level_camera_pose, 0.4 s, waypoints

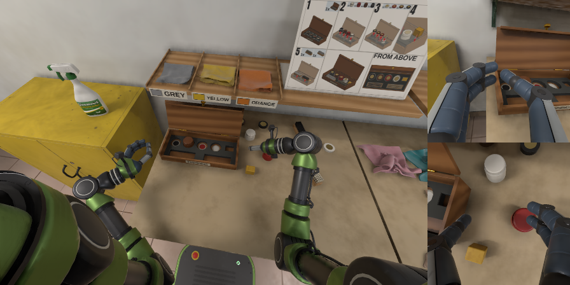R 219 636 447, -9 82 57, 99 0 15, 85, tips 0 -52 145, 12 51 147, -12 51 147. L -281 565 406, 28 8 96, 96 0 -28, 4, tips 0 11 145, 12 -10 146, -12 -10 147. Base. Camera 1531, 0 80 59, 100 0 0
R555659362491582557599500515085t500500500i500500500m500500500 L430641352528508596596500472004t500500500i500500500m500500500 B500500500

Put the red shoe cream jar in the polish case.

R567663362493582557599500512086 L430641352528509596596500472004i500499500
